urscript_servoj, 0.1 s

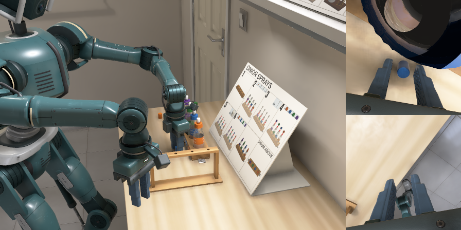R joints 107 45 -114 66 -74 85 -147, 564 -362 1018, 0 0 -100, -26 -97 0, 24. L joints 75 26 -87 84 -103 85 -77, 501 106 868, 0 0 -100, 71 -71 0, 33. Torso joints 410. Base. Camera 878 -1020 1575, -29 85 -44, 95 31 -4
servoj([1.8740, 0.7870, -1.9826, 1.1577, -1.2986, 1.4831, -2.5640]) # right
rq_move(200) # right
servoj([1.3014, 0.4583, -1.5233, 1.4649, -1.8047, 1.4762, -1.3439]) # left
rq_move(179) # left
set_torso([0.410])
set_base([0.000, 0.000, 0.0000])

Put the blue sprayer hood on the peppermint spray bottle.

rq_move(251) # left
set_base([0.000, 0.000, 0.0004])
